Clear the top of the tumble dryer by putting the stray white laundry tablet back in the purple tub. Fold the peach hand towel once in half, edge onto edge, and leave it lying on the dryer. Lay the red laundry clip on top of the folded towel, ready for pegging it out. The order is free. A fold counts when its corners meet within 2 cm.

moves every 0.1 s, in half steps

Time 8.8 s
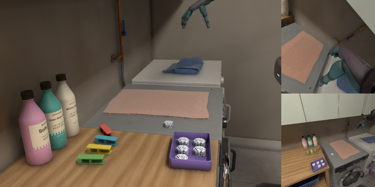C520 R564536586500600500404500529096t515488623i521606624m504606625r487607622l472604602e660459533

R502498500
Rm500498500
Ri498500500m500481499r500489501l500498501
Ri496500500m500456485r500458494l502476507
Ri495500500m502445462r502437467l506446496
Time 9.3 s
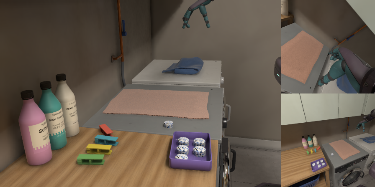C520 R564536586500600500404500529086t515488623i518605624m504571617r487576620l473588608e660459533

Rm502460457r503450448l507439468
Ri498500500m502483469l505462455
Rl501489465
Rm500499494l500500486
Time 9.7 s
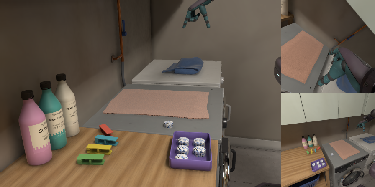C520 R564536586500600500404500529072t515488623i515605624m506544578r490539571l478538564e660459533

R502500500m500500496r500501495l501500495
R502504500l501501497
R502518500r500500498l501500498e500518500
R502536500r500500499l500501499e500536500
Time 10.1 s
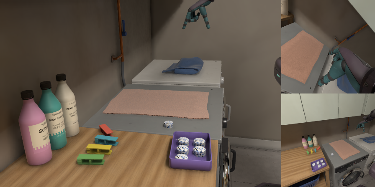C520 R564538586500600500404500529072t515488623i515606624m506544575r490540567l479538560e660459533

R502552500e500550500
R502562500e498552502
R502558500e500552500
R502556500e500552500
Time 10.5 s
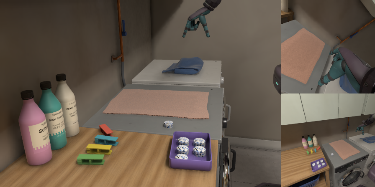C520 R564548586500600500404500529072t515488623i515606624m506544575r490540566l479539560e660468534

R502550500e502552500
R504546499e502552498
R504532501e505548497
hold
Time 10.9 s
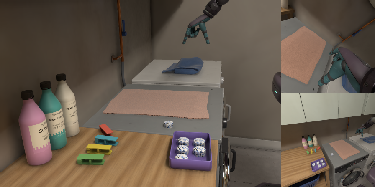C520 R564556586500600500404500529072t515488623i515606624m506544575r490540566l479539560e660477533

hold
hold
hold
hold
R503522486498500502500t500509502i500492502
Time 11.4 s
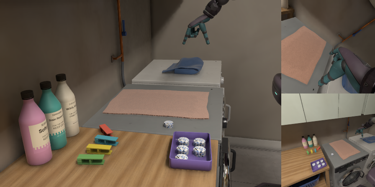C520 R564556586500600500404500529072t515488623i515605624m506544575r490540566l479539560e660479533

R504544472496498501500t500512501i500489501
R505572456491498502500t500513501i500487501
R507588446489498504500t500511500i500489500
R509602439487498503500t500511500i500488500
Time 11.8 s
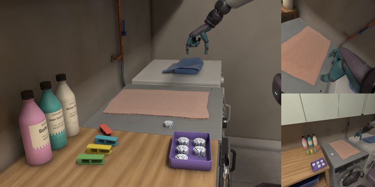C520 R564569578499600495404500528047t515504625i515589626m506544575r490540566l479539560e660479534

R510606437487498503500t500511500i500489500
R510608435487498503500t500504500i500496500m500500499r500500499l500500499
R510608435487498505500t501515499i501486499m500500497r500500497l500500498
R510608435487496505500t500503500i500498500m501500500r499500500l500501500
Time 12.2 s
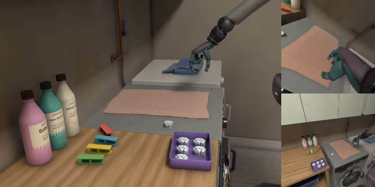C520 R565588566496599487403500526028t516517624i516575625m506544573r490540565l479539559e655479538

R509604439487496503500t500501500i500497500m500500501r500500501l500500501
R507586448489498504500t499496500i499505500l500500501
R506566460491500502500
R507550469493500503500e481518561
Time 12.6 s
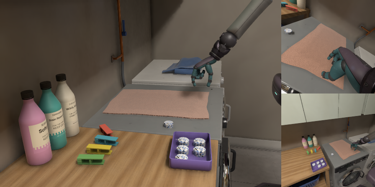C520 R566603557495598481403500525032t515514624i515579625m506544574r490540566l479539560e649482550

R506544473494498501500
R506544473494498501500
R504544474493498503500
R502532480
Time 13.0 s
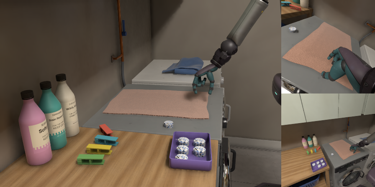C520 R567611552495597476403500524032t515514624i515579625m506544574r490540566l479539560e642485554

hold
hold
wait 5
R504498501
hold
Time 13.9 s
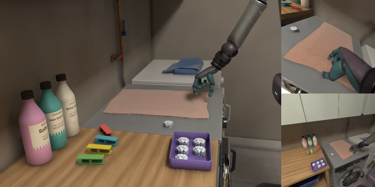C520 R567612552494597476403500524032t515514624i515579625m506544574r490540566l479539560e639486553

hold
R502498500
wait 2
R503516505500486500500
R502534509500474500500
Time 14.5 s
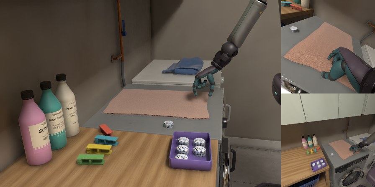C520 R567612552495597476402500522032t515514624i515579625m506544574r490540566l479539560e639486554

R502548511500468500500e470538571
R502548509500470500500
R503542507500480500500
R503534503
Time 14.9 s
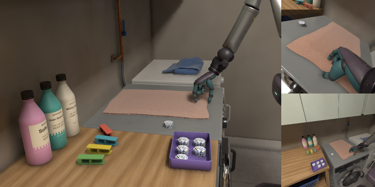C520 R567620553499597476400500504032t515514624i515579625m506544574r490540566l479539560e634492565

R502522500
hold
R504514499500500498500
Ri499502501
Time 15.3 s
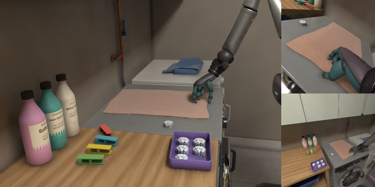C520 R567622554497597476400498503032t515514624i515578625m506544574r490540566l479539560e632493566

hold
Ri499503501
hold
R506512499
R522506494i499504501
R537500492
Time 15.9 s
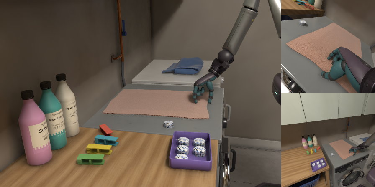C520 R567622554497597476400498503032t515514624i515580625m506544574r490540566l479539560e633493566

R546500487
R550500486
R550502488i500495500
R550502488i501493500
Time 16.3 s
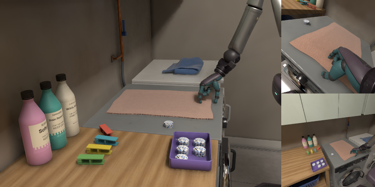C520 R575621552498597476400499503035t515514624i514585626m506544574r490540566l479539560e636491563

R550502488i501493500e515492495
R548504488500500500500i501493500
R548506488499500512500i500493500
R545510489499500524500i500494500
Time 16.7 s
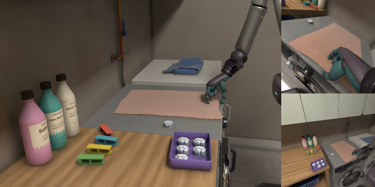C520 R582621550496597476400496503033t515514624i515581626m506544574r490540566l479539560e638489562

R543514491501500535500i500494499
R538516494502500539500
R536516495502502539500i501496499e439564563
R534516495500502537500e392576528
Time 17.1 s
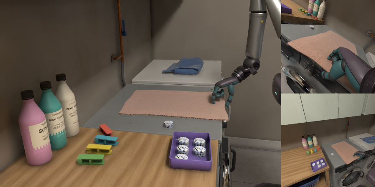C520 R588623548474594476403474502032t515514624i515578625m506544574r490540566l479539560e632496571

R524508495502502527500e390560489
R506498493503500515500i500497500e427530468
R488492491501502506500e468502467
R474492488500506502500e486492468
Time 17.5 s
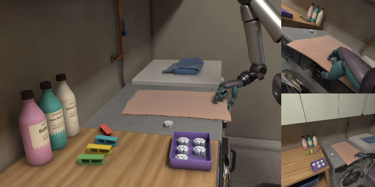C520 R589624547463590477407463503031t515514624i515576625m506544574r490540566l479539560e618503568

R475484493500510500500i500501500e503480468
R482470496500512500500i500503500
R485462503500516500500
R480462508500520500500
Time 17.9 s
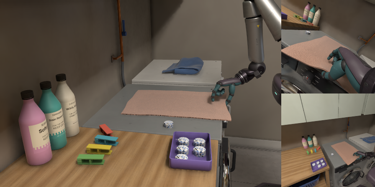C520 R585620546461590479408463509032t515514624i515578625m506544574r490540566l479539560e620498562

R473472511500522500500i500501500
R469482512502522500500e507480459
R477490509500516500500e497492469
Re494498482
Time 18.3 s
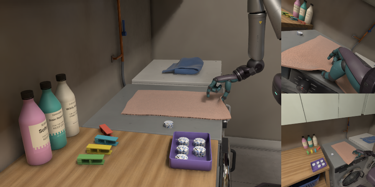C520 R580616548459590484409463520032t515514624i515579625m506544574r490540566l479539560e623493555

R497498503
hold
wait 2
R504500499t500503500i500498500
R509502498t500505500i500496500e491504492
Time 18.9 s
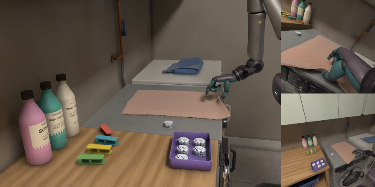C520 R579616549459590485410463522032t515515624i515579625m506544574r490540566l479539560e622493554

R511502498t500505500i500496500e486506487
R511502498t500505500i500496500e485506486
R509502498t500504500i500496500e487506493
R510502500t500504500e492506500
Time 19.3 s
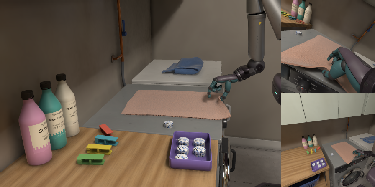C520 R581616548459590485410463522023t515521624i515574625m506544574r490540566l479539560e620494552

R511504498t500504500i499496500e493506503
R511502498t500504500
R509502498t500504500i500496500
R509502498t500505500i500496500e487506493
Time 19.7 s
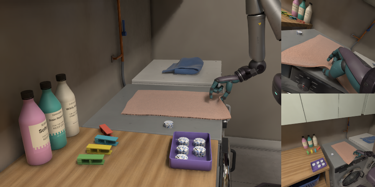C520 R582617548459590485410463522017t515525625i515570625m506544574r490540566l479539560e619495552

R511502498t500505500i500496500e484508488
R511502498t500505500i500496500e482510488
R510502500t500505500i500496500e487508493
R510504500t500504500i500496500e490508500
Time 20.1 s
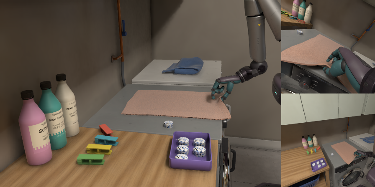C520 R583618548459590485410463522009t515531625i515565625m506544574r490540566l479539560e616496551

R509502498t500505500i500496500e493508503
R507500497500500498500t500505500i500496500e502498498
R498490500497500485500t500505500i501495500e549462472
R485480503492500470500t500505500i501495500e598430445
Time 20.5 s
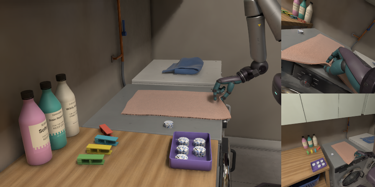C520 R584618547462591484409465522001t515536625i516560625m506544574r490540566l479539560e617495550

R477470503490500459500t500505500i501495500e626422437
R472468504489500457500t500505500i500495500e622438448
R467466509492500459500t500507499i500495500e597460470
R462468514495502466500t500507499i501494500
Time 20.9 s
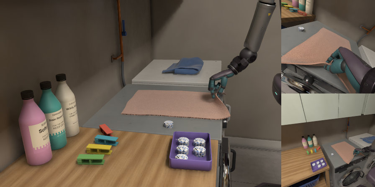C520 R580613547485596477403490522000t515539626i516557626m506544574r490540566l479539560e637484541

R456468515496502472500t500508499i501493499
R450470514497502477500t501511496i502489496
R448472515496500481500t502525490i504476490m500500497r500500497l500500498
R441472516498500483500t504539482i507463481l501500497
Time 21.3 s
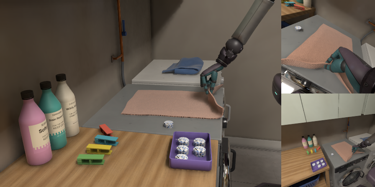C520 R572608550499597475403505523000t515540626i516555626m506544574r490540565l478539559e642482541

R431470518496500483500t505541480i508462479m500500497r500500497
R420468520496502481500m500500497r500500497l501501497
R411466522498502483500m500500497r500500497
R405468522499502487500m500500497r500500497l500500498
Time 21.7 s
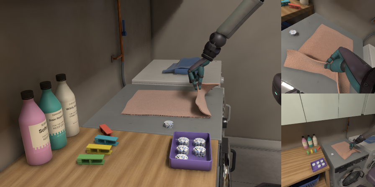C520 R559602553509596473404516523000t515541626i516555627m506544569r490540561l479540555e635484539

R401468524500500492500m500500497r500500497l500500498e430528481
R397472523499500494500m500500497l500500498
R395478524m500500497r500501497l500501498
R395484524m500500497l500501498
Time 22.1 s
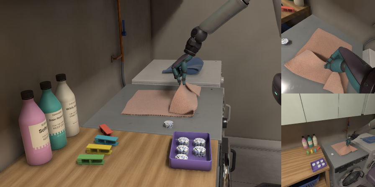C520 R540598557514595472405520523000t515541626i516555627m506544566r490540558l479540553e623490536

R395488524
R395492524m500501498r499501499l500501499
R395496524
R395498524499502504500r499501499
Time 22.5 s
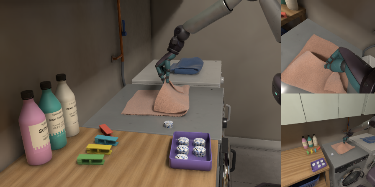C520 R521596561514595472405521523000t515541626i516555627m506545563r490542556l478541551e610498538

R395504524500502508500r500502499
R396508525501500513500
R397514523503500515500
R399520523504500517500
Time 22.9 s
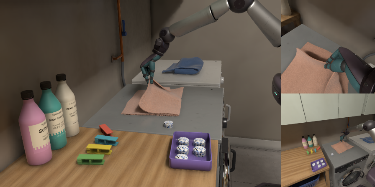C520 R502598566509596473404516523000t515541626i516555627m506545563r490543556l478542551e599510542

R404534520506500520500e447578517
R412548520505500524500e451580520
R422564518505500524500e456580523
R435572517504502521500
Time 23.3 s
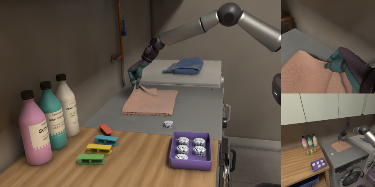C520 R485605569498597476403503523000t515541626i516555627m506545563r490543556l478542551e590523545

R452570512503502515500
R469560510i508462479
R485536505
hold
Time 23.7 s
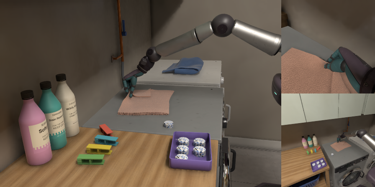C520 R478617571492597477403497524000t515541626i516555627m506545563r490543556l478542551e586534548

R502502500502500502500
hold
hold
R502500500
Rt505539481
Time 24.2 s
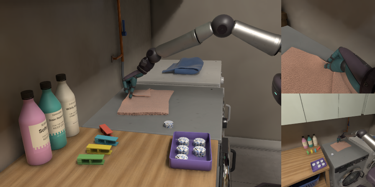C520 R478617571491597478403496524000t515542626i516555627m506545563r490543556l478542551e586534548

R500500502t503526488i505473487m500499502r500499502l500500501
R496498501t501501497i501499498m500500506r500499503l501498505
R493498503t501486499i499516500m500497509r500498508
R494496501t500480499i498520500m500500504r500499505l501498506
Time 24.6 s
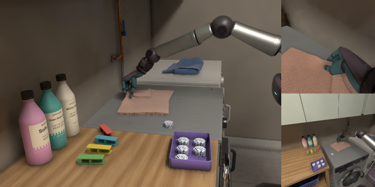C520 R477617571491597478403496524003t516535624i516563626m506543570r490541561l479540556e585535548

R493496503t499480499i498516499m500499504
R495494503t499491500i499504499r500500502
R495496503t500499500i500498499m500500503l500500502
R495490503r500500502l500500501
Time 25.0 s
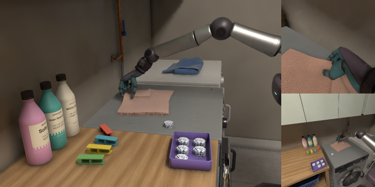C520 R475616572491597478403496524021t515522624i515572625m506543573r490541564l479539559e585536549

R498472502501500506500m500501502
R502454500502498511500r500499501
R513446499510494510500r500499501
R525456497519490508500
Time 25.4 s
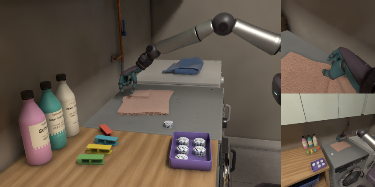C520 R476609572487597481403491521020t515523624i515572625m506543574r490540566l479539560e587532549

R539472492528484504500
R549484490535480499500
R555490489537478498500
R559494490540478496500
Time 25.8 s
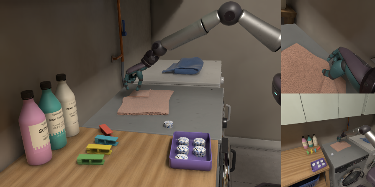C520 R484607571487599500401487508020t515523624i515572625m506543574r490540566l479539560e592521545

R559500490538478496500
R559506490540478496500
R557512492540476496500
R555516491540476496500
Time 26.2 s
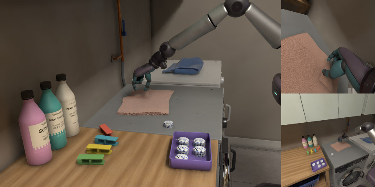C520 R494608570488597522401490491020t515523624i515571625m506543574r490540566l479539560e597512542

R555520489538476496500
R555524489537478498500
R553524491537480498500
R549522492533480497500
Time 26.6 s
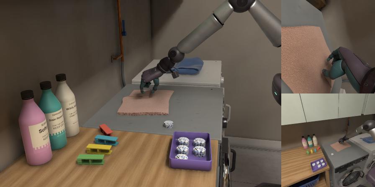C520 R503612569485590542403495476020t515523624i515571625m506543574r490540566l479539560e600508540

R533512497523486499500
hold
hold
hold
hold
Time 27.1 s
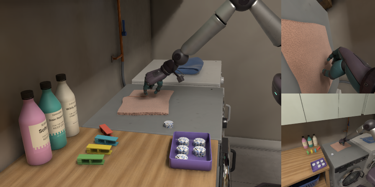C520 R506613569484587547404498471020t515523624i515571625m506543574r490540566l479539560e602506539

R507516504
R511530504
R510536508
R504526511
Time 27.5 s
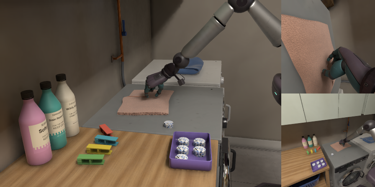C520 R507618569484587547404498471020t515523624i515571625m506543574r490540566l479539560e600508541

R497514516
R491504523
R488500528
R485498532
